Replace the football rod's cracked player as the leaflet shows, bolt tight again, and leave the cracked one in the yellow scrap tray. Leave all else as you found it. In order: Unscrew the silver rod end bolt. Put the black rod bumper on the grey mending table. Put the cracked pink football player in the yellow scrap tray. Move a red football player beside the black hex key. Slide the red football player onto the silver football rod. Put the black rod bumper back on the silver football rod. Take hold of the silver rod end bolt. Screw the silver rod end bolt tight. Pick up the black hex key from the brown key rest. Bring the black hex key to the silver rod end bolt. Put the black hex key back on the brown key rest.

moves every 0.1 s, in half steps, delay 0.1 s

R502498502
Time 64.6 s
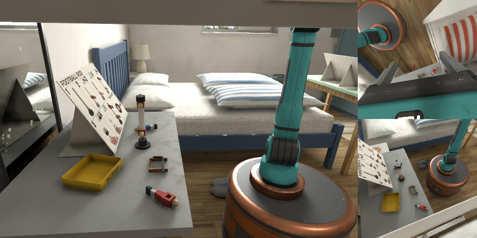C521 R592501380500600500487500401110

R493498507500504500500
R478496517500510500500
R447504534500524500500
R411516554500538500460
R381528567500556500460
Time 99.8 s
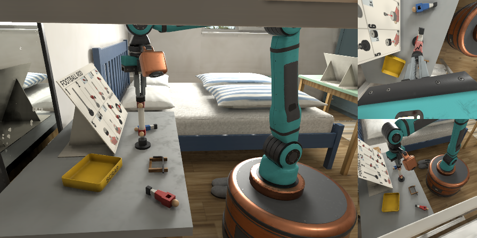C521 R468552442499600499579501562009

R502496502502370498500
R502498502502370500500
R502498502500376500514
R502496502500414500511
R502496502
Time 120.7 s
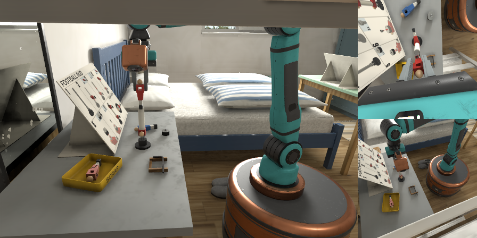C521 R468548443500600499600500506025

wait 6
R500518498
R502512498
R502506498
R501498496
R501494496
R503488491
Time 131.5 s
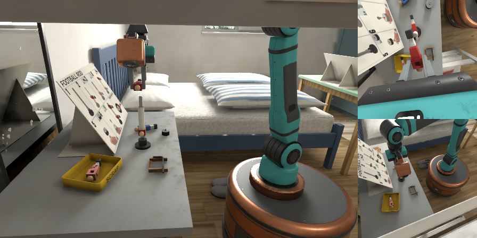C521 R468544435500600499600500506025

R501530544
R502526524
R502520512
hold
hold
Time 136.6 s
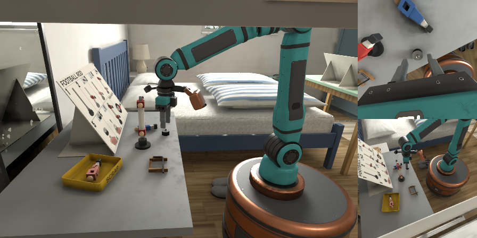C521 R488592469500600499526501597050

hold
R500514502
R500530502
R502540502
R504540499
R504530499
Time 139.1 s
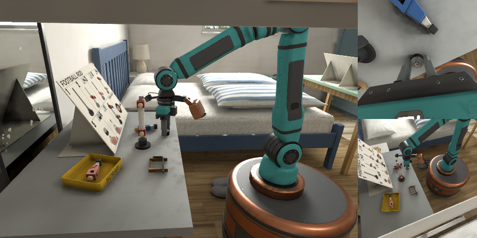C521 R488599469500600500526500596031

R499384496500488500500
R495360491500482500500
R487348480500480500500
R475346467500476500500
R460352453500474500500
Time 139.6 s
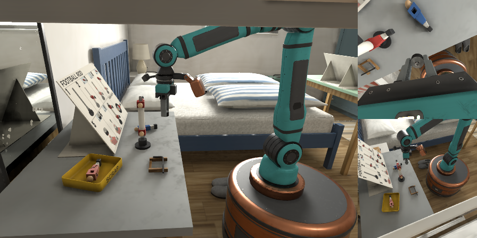C521 R487572466500600499516500599031

R445368434500474500500
R433388417500474500500
R427422404500478500500
R427456404500480500500
R444492426
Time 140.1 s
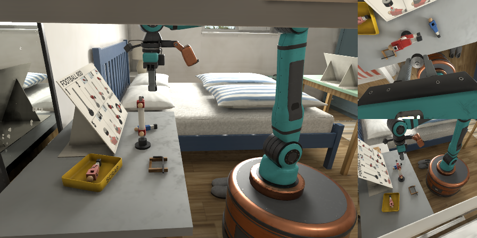C521 R474547450501600500497500600031

R466516453498492502500
R487524482
R497522496
R500512502
R500506502
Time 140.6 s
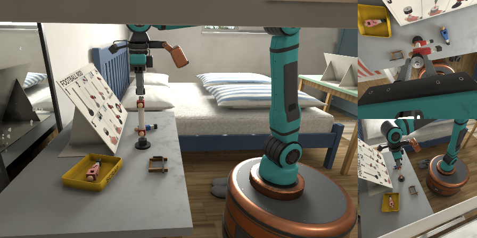C521 R468551442500600500492500600031

hold
hold
hold
R503500504
R503502504
R501506504
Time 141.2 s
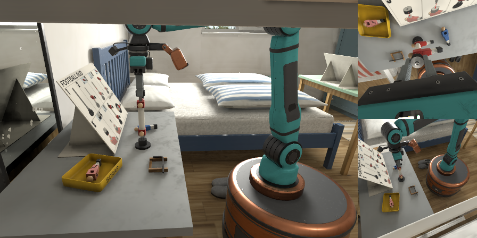C521 R468551442500600500492500600031

R501506504
R503508504
R503506504
R502504502
R502500502
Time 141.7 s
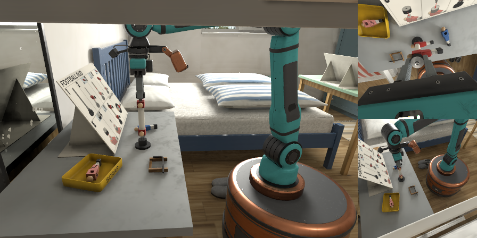C521 R468554442500600500492500600031

hold
hold
hold
R502504502
R502510500
R502512502
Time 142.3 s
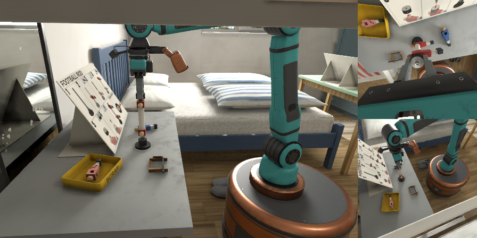C521 R468554442500600500492500600031

R502508502
hold
R502500502500500500515
R502498502500500500509
hold
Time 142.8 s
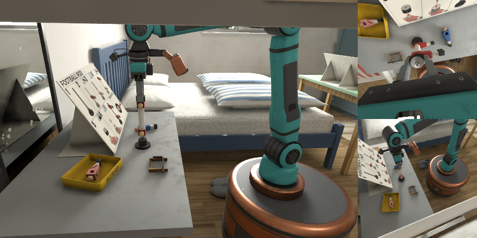C521 R468556442500600500492500600044

hold
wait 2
R502486502
R502478502
R502472502
R502474500
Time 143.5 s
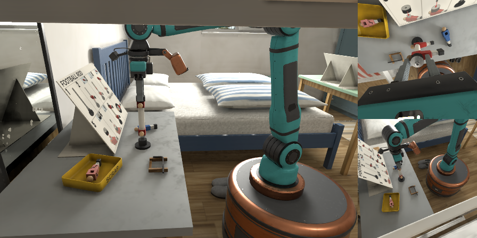C521 R468554442500600500492500600040

R502482500
hold
hold
hold
R502496502500500500460
hold
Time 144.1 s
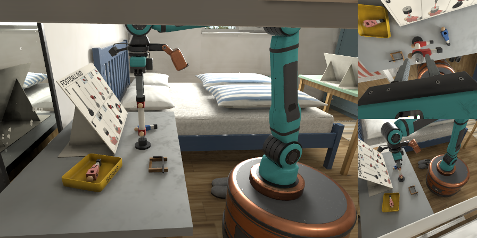C521 R468552442500600500492500600040

hold
R502498502
hold
hold
R502498502500524500500
R502498502500568500500
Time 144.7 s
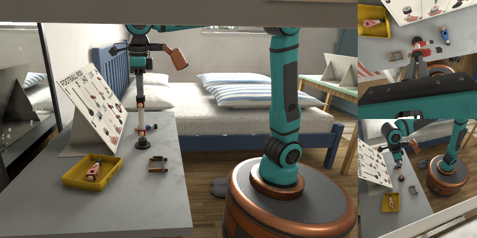C521 R468552442500600500495500600009

R502498502500610500500
R502498502500630500500
R502498502498634500500
R502498502498634500500
R502498502498634502500
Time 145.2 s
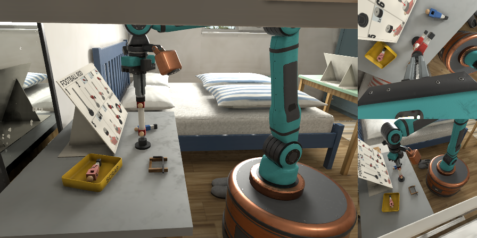C521 R468552442500600500577500563009

R502498502500634502500
R502498502500634502500
R502498502500634500500
R502498502500634502500
R502498502500634502500
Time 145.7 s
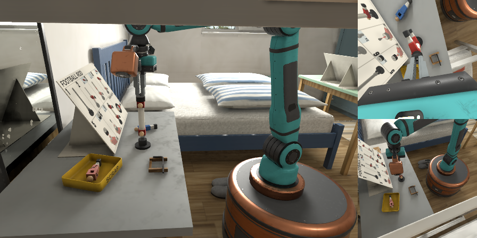C521 R468552442500600500594500465009

R502498502500634502500
R502498502500634502500
R502498500500634502500
R502498500500634500500
R502498502500634500500
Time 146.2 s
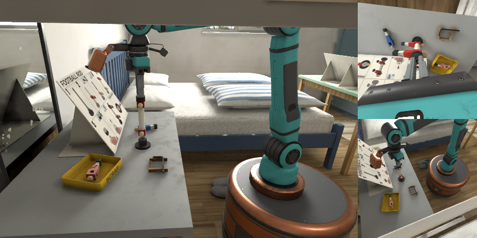C521 R468552442500600500518500402009

R502498502500636500500
R502498502502636500500
R502498502502634500500
R502498502502634500500
R502498502500634500500
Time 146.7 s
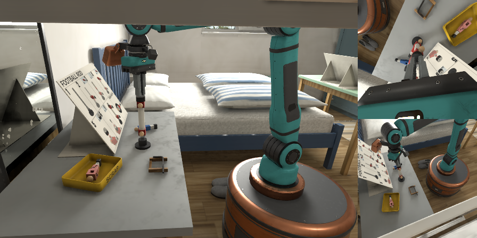C521 R468552442500600500424500435009

R502498500500634500500
R502498500500634500500
R502498500500634500500
R502498500500634498500
R502498500500634498500
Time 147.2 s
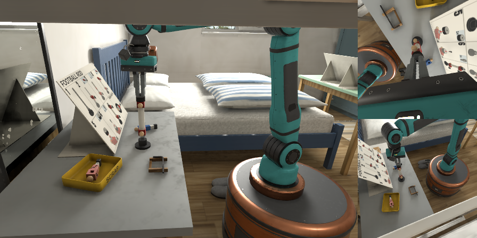C521 R468552442500600500406500533009

R502498500500634498500
R502498500498610500514
R502498500498566500511
hold
hold
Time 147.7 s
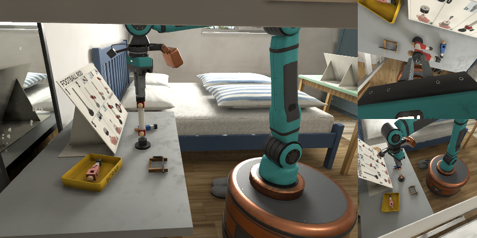C521 R468552442500600500450500586020

R502496502500474500500
R502496502500430500500
R502498502500390500500
R502498502500370500500
R502496502500366500500
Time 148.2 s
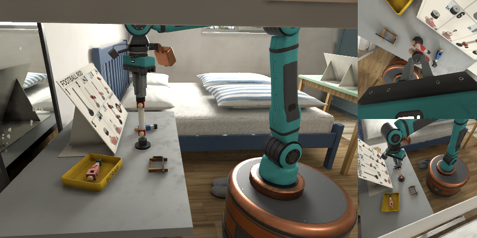C521 R468552442501600500412501548020

R502496502500366500500
R502496502500366500500
R502498502500366502500
R502496502498364502500
R502496502498364502500
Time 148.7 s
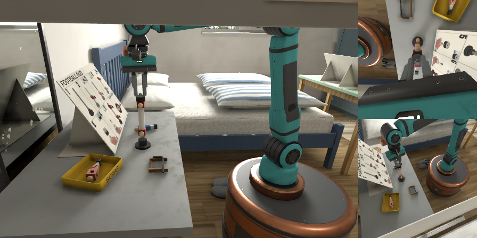C521 R468552442501600501415501448020

R502496502500366500500
R502498502500366500500
R502498502500366500500
R502496502498366500500
R502496502498366500500
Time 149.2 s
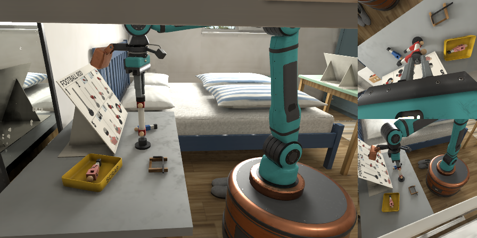C521 R468552442500600501502501400020

R502496502498366500500
R502498502498366500500
R502498502498366500500
R502498502498366500500
R502496502498366500500
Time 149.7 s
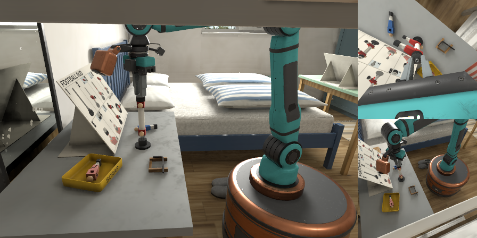C521 R468552442500600500587501451020

R502496502500366500500
R502496502500366500500
R502498502500364500500
R503498504500364498500
R503498504500366498500
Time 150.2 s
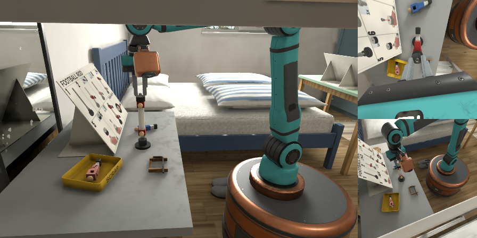C521 R468552442499600500586501551020

R502498502500366500500
R502496502500366500500
R502496502500366500500
R502496502502390500500
R502498502502434500500
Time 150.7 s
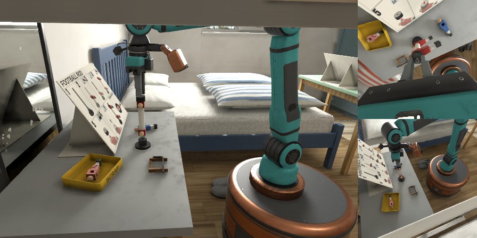C521 R468552442500600499503501600020

hold
R502496502500496500500
hold
hold
R502498502500502500481
hold
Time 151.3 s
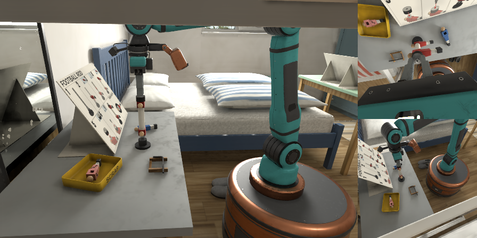C521 R468552442500600500492500600020

R502498502500500500500
hold
R502498502500524500500
R502498502500568500500
R502498502500610500500
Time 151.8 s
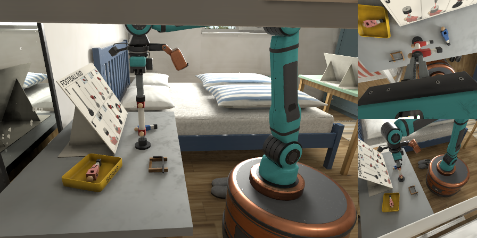C521 R468552442500600500500500600009

R502498502500630500500
R502498502500634500500
R502498502498634500500
R502498502498634502500
R502498502500634502500
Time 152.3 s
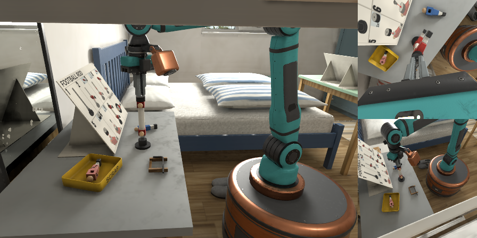C521 R468552442501600500584500555009

R502498502500634502500
R502498502500634502500
R502498502500634502500
R502498502500634502500
R502498502500634502500
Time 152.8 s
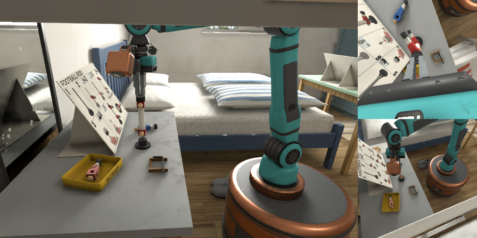C521 R468552442500600500590500456009

R502498502500634502500
R502498502500634500500
R502498502500634500500
R502498502500634500500
R502498502502634502500
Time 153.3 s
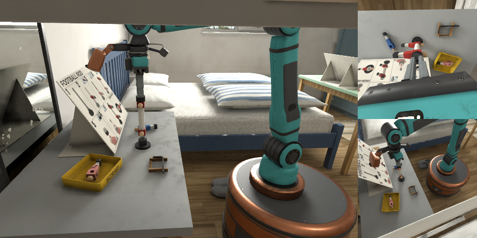C521 R468552442500600500507500400009

R502498502502636500500
R502500502502636500500
R502500502500634500500
R502500502500634500500
R502500502500634500500
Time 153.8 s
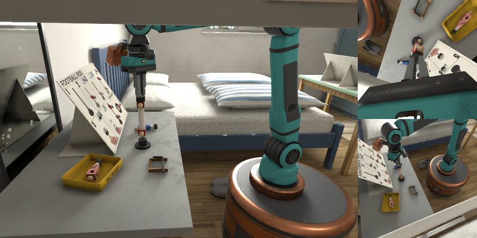C521 R468552442500600500418500443009

R502500502500634498500
R502500502500634498500
R502498502500634498500
R502498502500634498500
R502498502500634498500
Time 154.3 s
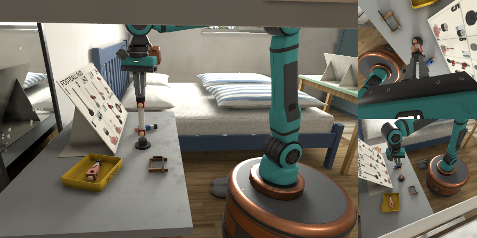C521 R468552442500600500409500542009

R502498502500610498514
R502498502500566500510
hold
hold
R502496502500474500500
